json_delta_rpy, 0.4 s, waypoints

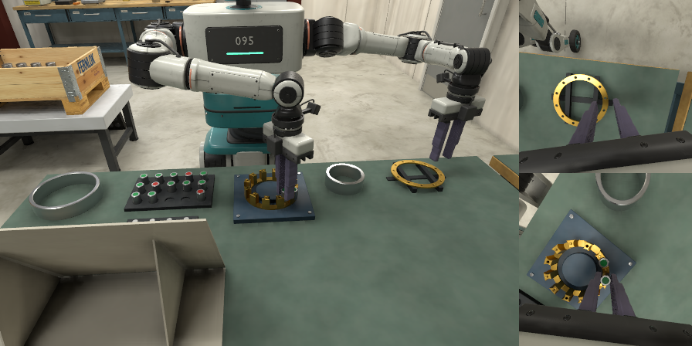R 419 93 919, 0 0 -100, 85 53 0, 21. L 277 546 928, 0 0 -100, -28 96 0, 34. Base. Camera 1078 24 1405, -84 1 -55, 2 100 -2

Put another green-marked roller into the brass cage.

{"right": {"position": {"x": 0.2, "y": -0.1, "z": -13.2}, "rotation": {"roll": 0.0, "pitch": -0.1, "yaw": 0.0}, "grip": 0.00}, "base": {"forward": -0.1, "left": 0.0, "turn_left": 0.0}}
